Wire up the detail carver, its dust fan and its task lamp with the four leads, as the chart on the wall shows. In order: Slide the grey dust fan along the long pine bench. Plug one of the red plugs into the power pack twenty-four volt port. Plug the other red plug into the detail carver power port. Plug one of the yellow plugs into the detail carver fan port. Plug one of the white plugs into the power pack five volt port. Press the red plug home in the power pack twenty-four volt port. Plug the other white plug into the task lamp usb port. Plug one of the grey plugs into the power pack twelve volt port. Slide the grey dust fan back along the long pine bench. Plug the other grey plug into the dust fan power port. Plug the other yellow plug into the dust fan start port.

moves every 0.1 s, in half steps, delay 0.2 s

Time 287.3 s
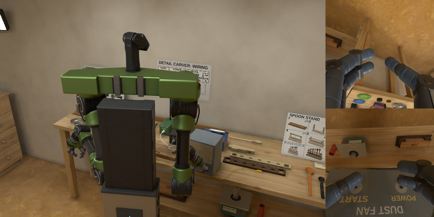C524 R560783635513591540405499533046t500468630i512531631m488531631e528726533 L372757645501595531400500504015t500517645i512484646m488484646e434728557

hold
R507504509
R511510520
R516514529
R516514529
R514510523500498500500
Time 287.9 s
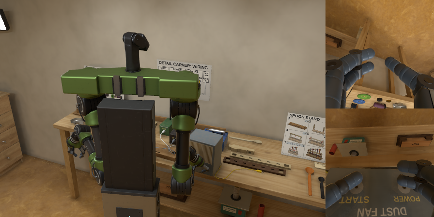C524 R562784637513591540406499533046t500468630i512531631m488531631e528727536 L372757645501595531400500504015t500517645i512484646m488484646e434728557

R508506517
R506502511
R506500511500498500500
R508498517501496498500
R510498522
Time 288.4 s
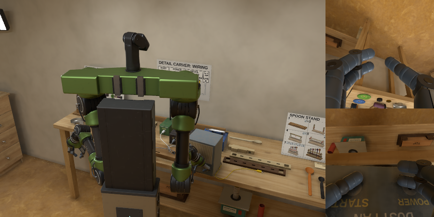C524 R564786640513591539405499532046t500468629i512531631m488531631e528728539 L372757645501595531400500504015t500517645i512484646m488484646e434728557

R510498526t500498501
R511498531502494501500
R511500531t500496502
R510500533502492501500
R510500533t500495503
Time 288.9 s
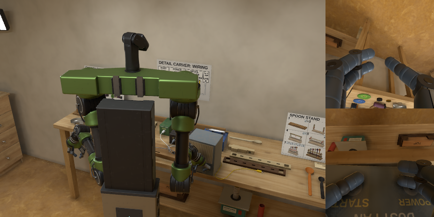C524 R565786642513591539405500531044t500470628i512531631m488531631e528728542 L371757644501595531400500504015t500517645i512484646m488484646e434728557

R512500533m500501500
R512500533503494499500t500495503
R512500533
R512500533502492501500t500495503
R512500533
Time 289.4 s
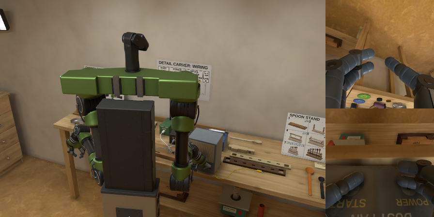C524 R566786645512591539404500529046t500468629i512531631m488531630e528729544 L371757644501595531400500504015t500517645i512484646m488484646e434728557

R511500535502492501500t500495502
R511498535
R511500535
R513498536502494501500
R511500535
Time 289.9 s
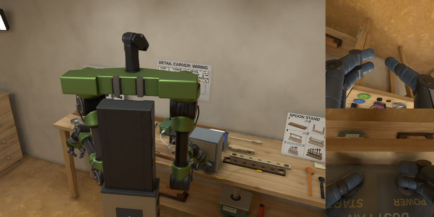C524 R567786648511591540404500527048t500467630i512531631m488531630e528730547 L371757644501595531400500504015t500517645i512484646m488484646e434728557

R511500535502494501500t500497502
R510500533
R509500530502494501500t500498501
Rt500498501
hold
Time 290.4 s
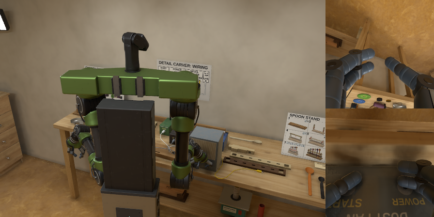C524 R568786651510591540403500525048t500466630i512531631m488531630e528730550 L371757644501595531400500504015t500517645i512484646m488484646e434728557

hold
Rt500498502m500500502
hold
Rt500499502
R505500519t500499501
R506500522m500501501
R507500525
R507500529
